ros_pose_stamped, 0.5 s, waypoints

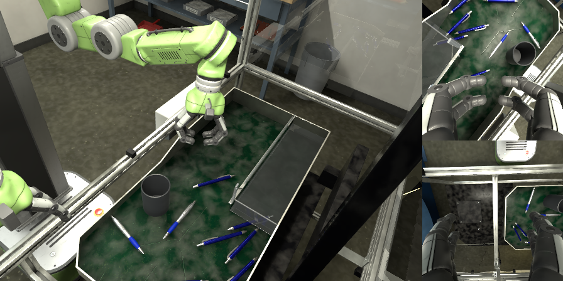R 573 -275 1108, 0 0 -100, 0 100 0, 126, tips 18 -74 147, 18 74 147, -18 74 147, -18 -74 147. L 626 158 1025, 7 -21 -98, -81 -59 7, 22, tips 18 20 130, 18 -18 130, -18 -18 130, -18 18 130. Camera 906 -329 1593, -32 63 -71, 83 54 11
right_pose: {position: {x: 0.5729, y: -0.2753, z: 1.1081}, orientation: {x: 0.000, y: -1.000, z: 0.000, w: 0.001}}
right_gripper: {position: 0.1261}
right_thumb: {thumb_x: 0.0184, thumb_y: -0.0738, thumb_z: 0.1467}
right_index: {index_x: 0.0184, index_y: 0.0736, index_z: 0.1467}
right_middle: {middle_x: -0.0184, middle_y: 0.0736, middle_z: 0.1467}
right_ring: {ring_x: -0.0184, ring_y: -0.0736, ring_z: 0.1467}
left_pose: {position: {x: 0.6261, y: 0.1579, z: 1.0251}, orientation: {x: 0.887, y: -0.448, z: 0.079, w: 0.079}}
left_gripper: {position: 0.0217}
left_thumb: {thumb_x: 0.0184, thumb_y: 0.0201, thumb_z: 0.1299}
left_index: {index_x: 0.0184, index_y: -0.0176, index_z: 0.1297}
left_middle: {middle_x: -0.0184, middle_y: -0.0176, middle_z: 0.1297}
left_ring: {ring_x: -0.0184, ring_y: 0.0176, ring_z: 0.1297}

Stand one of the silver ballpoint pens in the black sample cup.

right_pose: {position: {x: 0.5725, y: -0.2754, z: 1.1081}, orientation: {x: 0.000, y: -1.000, z: 0.000, w: 0.001}}
left_pose: {position: {x: 0.6634, y: 0.0927, z: 0.9743}, orientation: {x: 0.708, y: -0.685, z: 0.122, w: 0.122}}
left_gripper: {position: 0.0235}
left_thumb: {thumb_x: 0.0184, thumb_y: 0.0205, thumb_z: 0.1308}
left_index: {index_x: 0.0184, index_y: -0.0196, index_z: 0.1306}
left_middle: {middle_x: -0.0184, middle_y: -0.0197, middle_z: 0.1306}
left_ring: {ring_x: -0.0184, ring_y: 0.0196, ring_z: 0.1306}
